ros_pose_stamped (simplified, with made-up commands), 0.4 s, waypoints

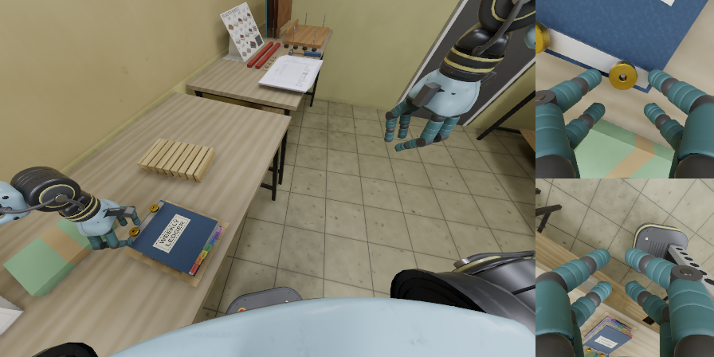R 358 -349 315, 0 0 -100, -99 -17 0, 12, tips 18 -21 131, 19 8 131, -19 8 131, -19 -21 131. L 370 350 78, 0 0 -100, -99 11 0, 41, tips 19 28 131, 19 -29 131, -19 -28 131, -19 28 131. Base. Camera 125 -13 571, 58 -10 -80, -18 -98 0
right_pose: {position: {x: 0.3576, y: -0.3490, z: 0.3155}, orientation: {x: -0.764, y: 0.646, z: 0.003, w: 0.000}}
right_gripper: {position: 0.0124}
right_thumb: {thumb_x: 0.0183, thumb_y: -0.0208, thumb_z: 0.1313}
right_index: {index_x: 0.0186, index_y: 0.0078, index_z: 0.1308}
right_middle: {middle_x: -0.0186, middle_y: 0.0080, middle_z: 0.1310}
right_ring: {ring_x: -0.0186, ring_y: -0.0214, ring_z: 0.1315}
left_pose: {position: {x: 0.3703, y: 0.3497, z: 0.0782}, orientation: {x: 0.668, y: -0.744, z: -0.001, w: 0.001}}
left_gripper: {position: 0.0409}
left_thumb: {thumb_x: 0.0186, thumb_y: 0.0284, thumb_z: 0.1313}
left_index: {index_x: 0.0186, index_y: -0.0287, index_z: 0.1313}
left_middle: {middle_x: -0.0186, middle_y: -0.0280, middle_z: 0.1309}
left_ring: {ring_x: -0.0186, ring_y: 0.0280, ring_z: 0.1309}
base: {forward: 0.0000, left: 0.0000, turn_left: 0.000}

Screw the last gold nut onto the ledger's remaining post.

right_pose: {position: {x: 0.3574, y: -0.3492, z: 0.3155}, orientation: {x: -0.764, y: 0.646, z: 0.003, w: 0.001}}
right_gripper: {position: 0.0126}
right_index: {index_x: 0.0186, index_y: 0.0077, index_z: 0.1308}
right_middle: {middle_x: -0.0186, middle_y: 0.0079, middle_z: 0.1311}
right_ring: {ring_x: -0.0186, ring_y: -0.0214, ring_z: 0.1314}
left_pose: {position: {x: 0.3560, y: 0.3429, z: 0.0781}, orientation: {x: 0.924, y: -0.382, z: -0.001, w: 0.001}}
left_gripper: {position: 0.0408}
left_thumb: {thumb_x: 0.0186, thumb_y: 0.0282, thumb_z: 0.1312}
left_index: {index_x: 0.0186, index_y: -0.0289, index_z: 0.1313}
left_middle: {middle_x: -0.0186, middle_y: -0.0281, middle_z: 0.1307}
left_ring: {ring_x: -0.0186, ring_y: 0.0281, ring_z: 0.1307}
